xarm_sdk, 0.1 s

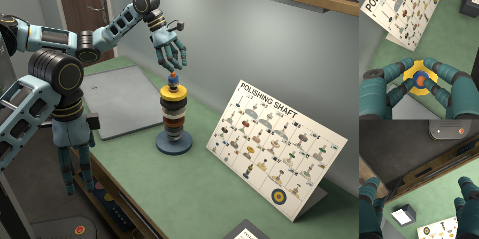R 339 -333 353, 0 0 -100, 0 100 0, 112, tips 19 -66 131, 19 66 131, -19 66 131, -19 -66 131. L 629 80 353, 38 -33 -86, -65 -76 0, 13, tips 19 14 131, 19 -15 131, -19 -15 131, -19 15 131. Base. Camera 453 -816 812, 16 78 -60, 98 -20 0
right.set_servo_cartesian([339.0, -332.8, 352.5, 179.9, -0.1, -180.0])
right.set_gripper_position(850)
right.move_thumb(18.6, -65.9, 131.2)
right.move_index(18.6, 65.7, 131.2)
right.move_middle(-18.6, 65.7, 131.2)
right.move_ring(-18.6, -65.7, 131.2)
left.set_servo_cartesian([628.6, 79.7, 352.7, 179.9, -30.1, -40.9])
left.set_gripper_position(99)
left.move_thumb(18.8, 13.9, 131.0)
left.move_index(18.6, -15.3, 130.7)
left.move_middle(-18.6, -14.8, 131.0)
left.move_ring(-18.6, 14.9, 130.9)
base.move(0.0, 0.0, 0.0)

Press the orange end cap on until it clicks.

right.set_servo_cartesian([339.0, -332.8, 352.3, 180.0, -0.1, -180.0])
left.set_servo_cartesian([630.5, 81.4, 351.0, 179.9, -30.1, -40.8])
left.set_gripper_position(39)
left.move_thumb(18.8, 8.8, 131.0)
left.move_index(18.6, -11.3, 130.7)
left.move_middle(-18.6, -9.8, 131.0)
left.move_ring(-18.6, 9.9, 130.9)
base.move(-0.1, 0.1, 0.0)
